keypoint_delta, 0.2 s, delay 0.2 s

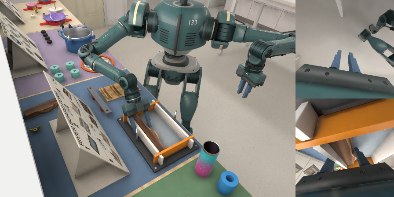R 11 695 624, 32 80 -50, 84 -1 54, 59. L 445 564 728, 0 100 0, -38 0 92, 22. Base. Camera 733, 3 65 76, 100 -5 0

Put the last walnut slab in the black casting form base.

R501492500492499495506499504 L500500500 B500500500
